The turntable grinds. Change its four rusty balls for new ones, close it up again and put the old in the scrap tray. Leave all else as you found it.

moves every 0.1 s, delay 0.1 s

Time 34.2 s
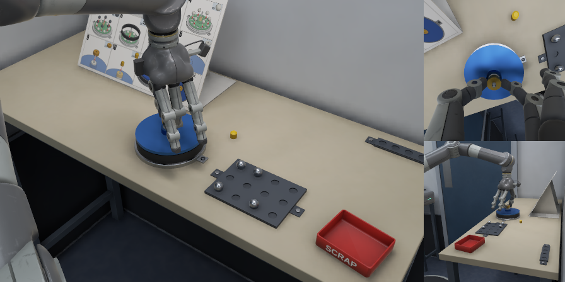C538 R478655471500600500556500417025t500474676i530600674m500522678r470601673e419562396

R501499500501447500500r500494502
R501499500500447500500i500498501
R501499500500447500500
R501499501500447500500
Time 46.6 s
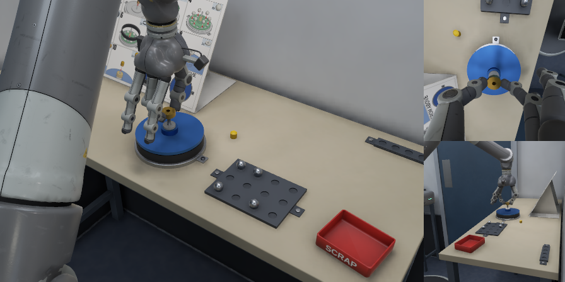C538 R478649471500600500442500418025t500474676i530596676m500522678r470597676e470535382

hold
R501498500
hold
hold
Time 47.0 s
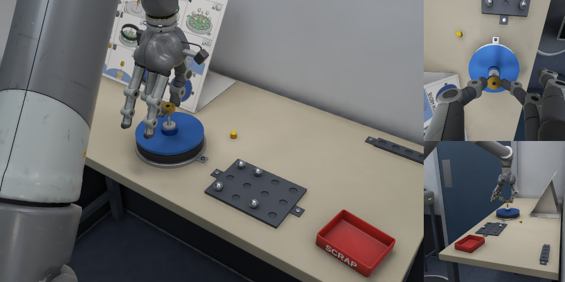C538 R478646471500600500442500418025t500474676i530596676m500522678r470597676e470535382

R502495493500504500500
R504493484500508500500
R507502473500514500500
R509516465500521500500e496486485
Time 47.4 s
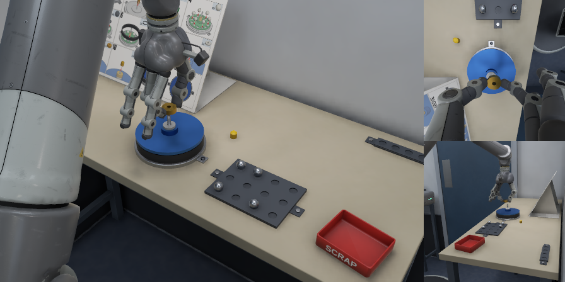C538 R479645466500600500435501424025t500474676i530596676m500522678r470597676e469532379

R510525462500526500500e495488487
R509528461500528500500e496491490
R510528463499525500500e498494494
R509528468499521501500e500497497
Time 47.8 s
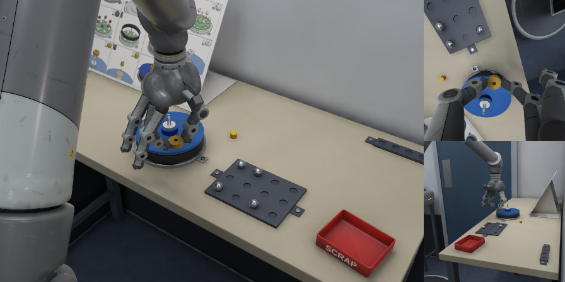C538 R483656449500600500411500455025t500474676i530596676m500522678r470597676e468526373

R506525477500515500500
R504521484500509500500
R501514491500504500500
R501510496
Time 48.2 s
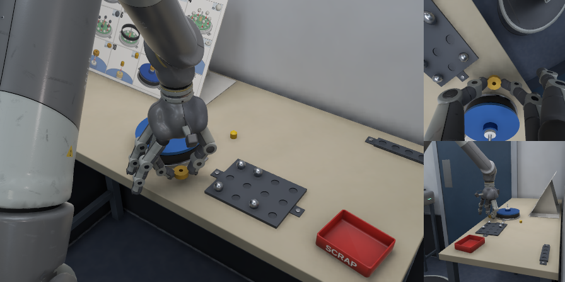C538 R486666440500600500403500474025t500474676i530596676m500522678r470597676e468526373

R501507498
R500506499
R500503500
hold
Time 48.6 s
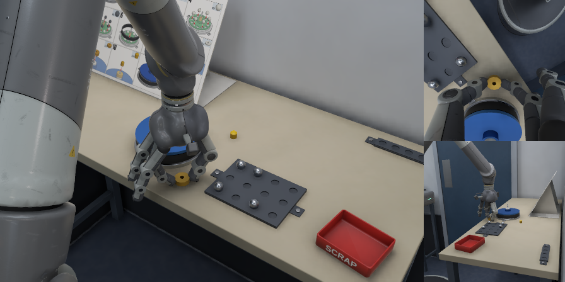C538 R486669439500600500403500474025t500474676i530596676m500523678r470597676e469528374

hold
Rt500508498m500489497
Rt500499500m500499500
Rt500498500m500501500
Rt500497500m500502500
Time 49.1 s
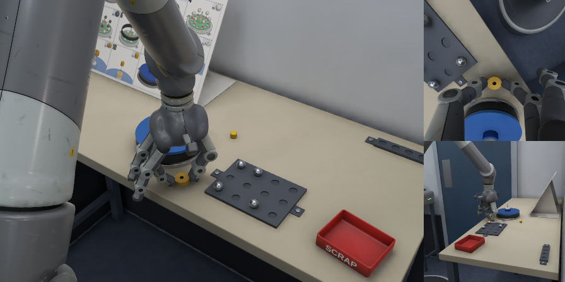C538 R486669439500600500403500474027t500474676i530596676m500524678r470597676e468528374

Rt500496500m500503500
Rt500492500i500508496m500508500r500508496
Rt500490500i500517491m500510500r500516491
Rt500490500i500519489m500510500r500520487
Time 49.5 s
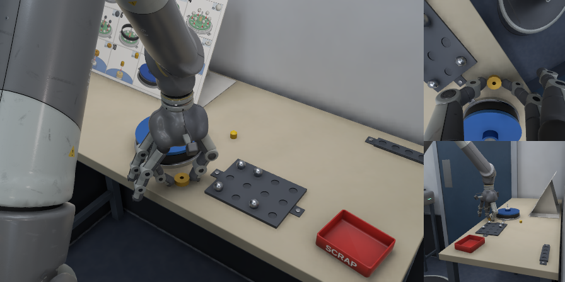C538 R486669439500600500403500474034t500470676i530597675m500527678r470598675e469528374

Rt500492500i500516489m500508500r500516488
Ri500511491r500512490
R500498500i500510492m500503500r500509493
R500493501t500509498i500504497m500487497r500502498
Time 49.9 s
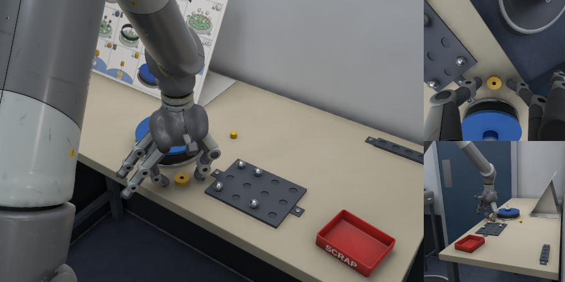C538 R486669439500600500403500474053t500461676i530618663m500536678r470619661e469528374

R499487503t500520495i500495504m500471491r500494505
R498484506t500529491m500459484
R497481512t500497502i500503497m500509504r500504497
R495478520m500523508
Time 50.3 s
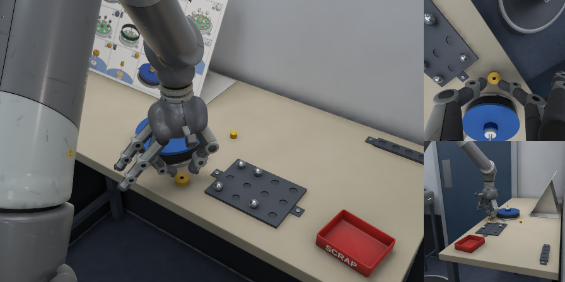C538 R486665441500600500403500474011t500477672i530618663m500510670r470618662e468526372

R493476528t500484505
R491475535
R490476537
R490477537
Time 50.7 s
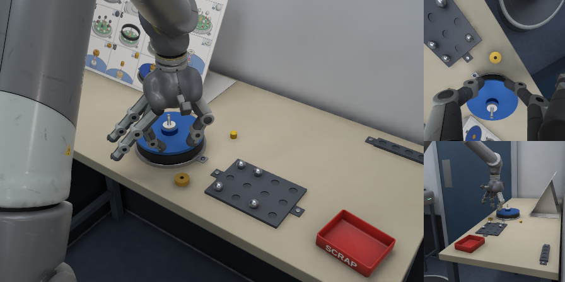C538 R483654452500600500403500474043t500466676i530624657m500532678r470624657e466527374

R491481533
R493486528
R494493521
R497502513
